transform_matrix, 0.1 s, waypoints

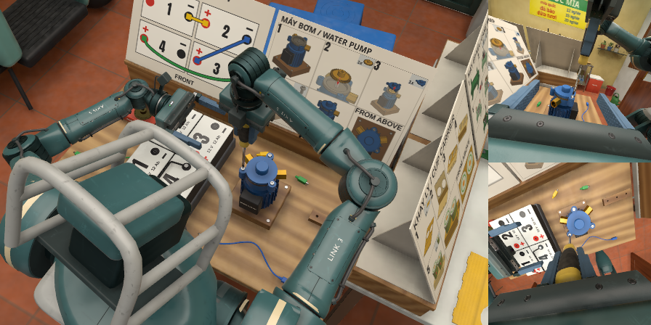R 440 19 321, 0 0 -100, -13 -99 0, 29. L 465 129 243, 0 -100 -1, -100 0 1, 110. Base. Camera -98 -231 1163, 48 22 -85, 47 -88 3
right matrix: 0.992 -0.129 0.001 0.440 -0.129 -0.992 -0.003 0.019 0.001 0.003 -1.000 0.321; gripper: 0.029
left matrix: 0.008 -1.000 0.000 0.465 -0.006 0.000 -1.000 0.129 1.000 0.008 -0.006 0.243; gripper: 0.110
base: 0.000 0.000 0.000

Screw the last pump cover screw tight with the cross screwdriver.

right matrix: 0.990 -0.139 0.001 0.440 -0.139 -0.990 -0.003 0.019 0.001 0.003 -1.000 0.319; gripper: 0.000
left matrix: 0.008 -1.000 0.000 0.464 -0.006 0.000 -1.000 0.129 1.000 0.008 -0.006 0.243
